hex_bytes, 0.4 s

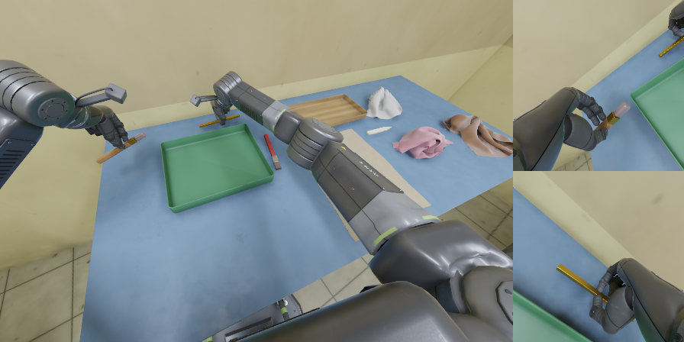R -132 465 592, 0 100 2, -45 -1 89, 0, tips 18 36 106, 19 56 108, 6 45 63, -10 43 56, -22 42 51. L -358 352 350, 1 100 -1, 38 -1 -93, 9, tips 15 -34 124, 23 -60 125, 6 -58 125, -10 -43 56, -22 -41 51. Base. Camera 485, 3 80 60, 100 -4 0

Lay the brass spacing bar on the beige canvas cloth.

7E17F76D7800800800FED800800800800800800800800800800800800800800800800800800800800800FFF800800800800800800800800800800800800800800800800800800
